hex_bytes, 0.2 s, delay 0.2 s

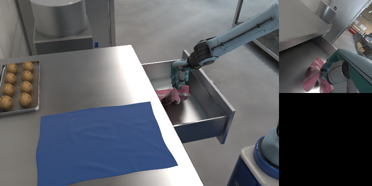R 193 722 963, 0 100 0, -43 0 90, 0, tips 21 49 148, 27 64 150, 8 60 150, -15 57 145, -32 60 130. Camera 1509, 2 63 78, 100 -3 0

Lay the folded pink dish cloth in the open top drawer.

8206BD92F7F77FD8B5FFF8008008007FC7FA80C800800800800800800800800800
